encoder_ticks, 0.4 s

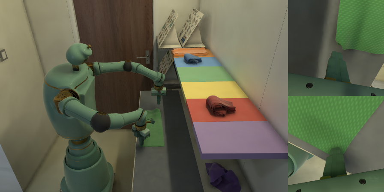R joints 104 44 -115 102 112 -81 34, 490 -232 870, 0 0 -100, 71 -70 0, 0. L joints 98 23 -97 63 123 -99 -19, 612 170 922, 0 0 -100, -100 0 0, 0. Torso joints 296. Base. Camera 561 -1238 1767, -4 87 -49, 100 3 -3
3234,2549,740,3204,3327,1127,2439,0,3161,2305,941,2768,3449,919,1832,0,296,0,0,2048

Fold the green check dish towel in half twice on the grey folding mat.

3234,2561,734,3214,3320,1132,2437,1,3159,2304,941,2766,3447,921,1830,4,297,0,0,2048
